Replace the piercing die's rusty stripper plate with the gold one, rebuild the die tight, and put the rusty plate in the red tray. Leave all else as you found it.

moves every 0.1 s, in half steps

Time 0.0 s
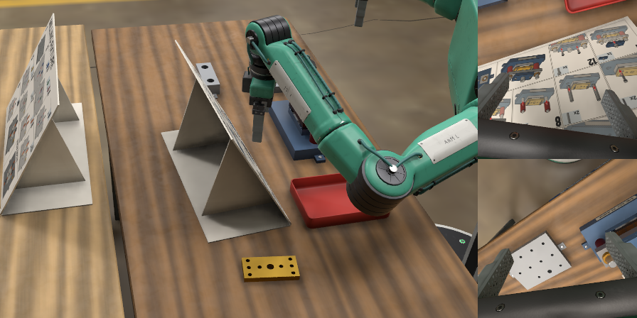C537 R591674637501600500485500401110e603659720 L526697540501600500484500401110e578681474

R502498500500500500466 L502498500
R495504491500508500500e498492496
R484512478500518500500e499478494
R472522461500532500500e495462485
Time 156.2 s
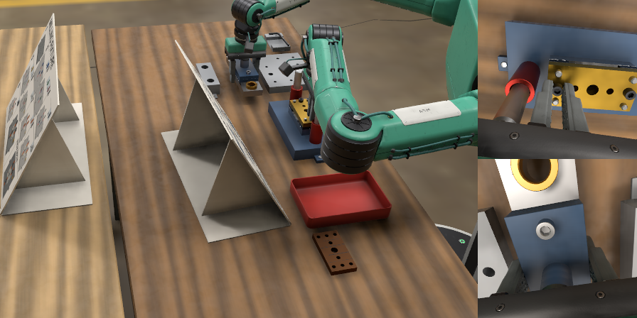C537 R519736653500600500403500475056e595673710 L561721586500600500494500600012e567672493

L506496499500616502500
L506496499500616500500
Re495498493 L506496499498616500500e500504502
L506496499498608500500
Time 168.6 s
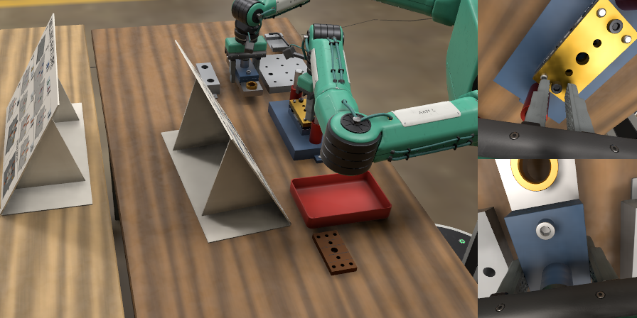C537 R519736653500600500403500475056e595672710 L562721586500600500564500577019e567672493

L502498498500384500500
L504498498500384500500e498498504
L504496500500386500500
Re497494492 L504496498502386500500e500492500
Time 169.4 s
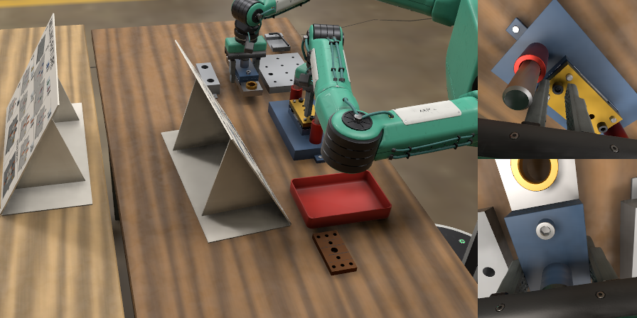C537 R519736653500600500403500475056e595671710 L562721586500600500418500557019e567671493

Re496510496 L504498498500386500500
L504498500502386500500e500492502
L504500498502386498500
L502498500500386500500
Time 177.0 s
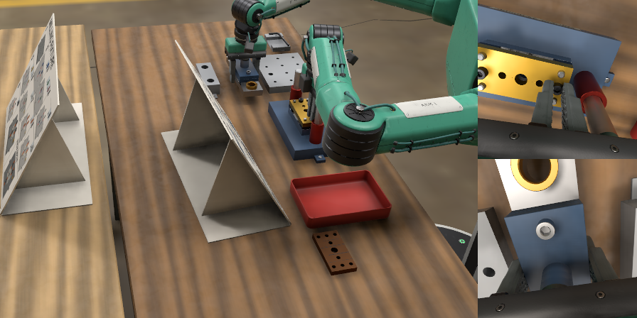C537 R519736653500600500403500475056e595673710 L562721586500600500522500402010e567667493

L504496498500592500500
L504496498500586500500
L504496498500556500500
L504496498500516500514
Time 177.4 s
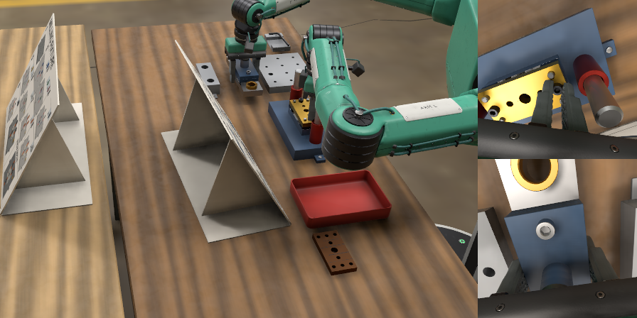C537 R519736653500600500403500475056e595673710 L562721586500600500467500406011e567669493

L504498498500460500508e500492502
L504498500500414500500
L504500500500392500500
L504500498500388500500
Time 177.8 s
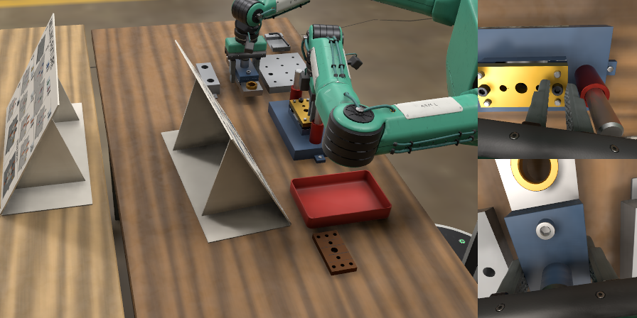C537 R519736653500600500403500475056e595673710 L562721586500600500515500401019e567668493

L502502498500388500500
L502500498500394500500e500494502
L504500498502432500500
L504496498502474502500
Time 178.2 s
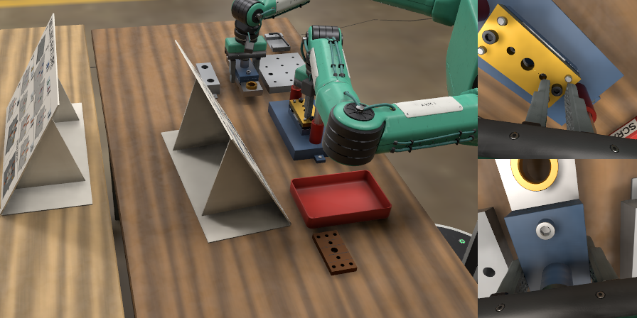C537 R519736653500600500403500475056e595673710 L562722586501600500575500434019e567667493

hold
L504496500500500500481
hold
L504498498
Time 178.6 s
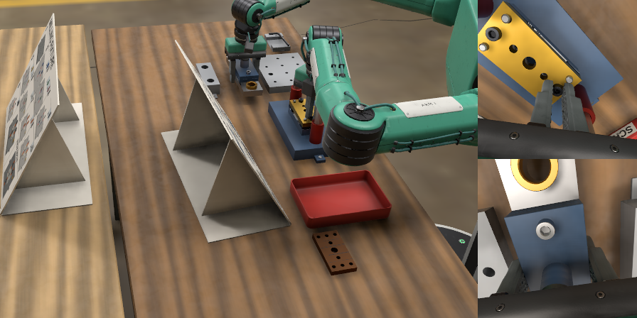C537 R519736653500600500403500475056e595673710 L562722586500600500576500435012e567667493

hold
L504498498500508500500
L504498498500540502500
L504498498500574502500
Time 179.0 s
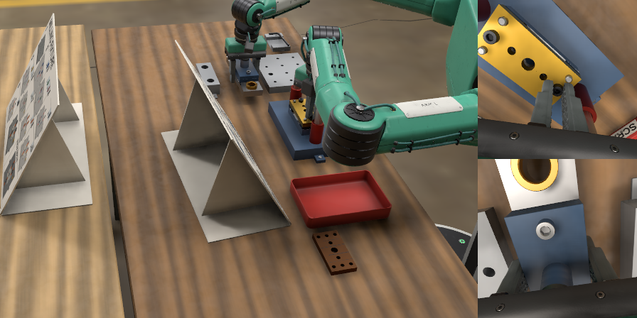C537 R519736653500600500403500475056e595673710 L562722586500600500568500427012e567667493

L504498498498594500500
L504498498498598500500
L504498498500598500500e500502500
Re495498493 L504498498500590500500
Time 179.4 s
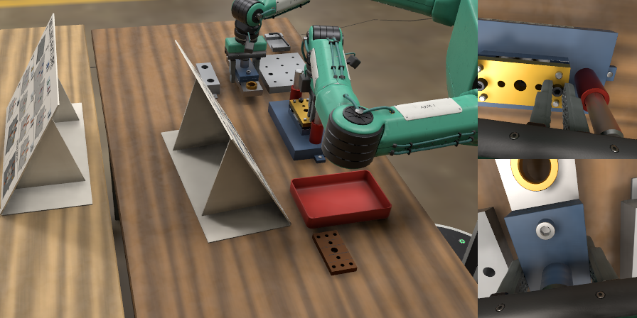C537 R519736653500600500403500475056e595673710 L562722586500600500507500400012e567668493

L504498498500558500500
L504498498500524502500
hold
L504498498500500500500
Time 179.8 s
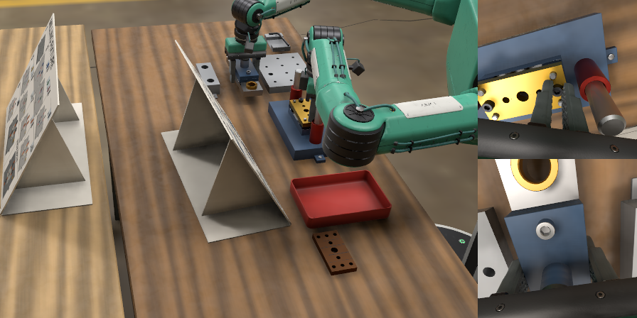C537 R519736653500600500403500475056e595673710 L562722586500600500481500402012e567667493

L504498498500500500514
L504498498500500500507
L504496498
hold
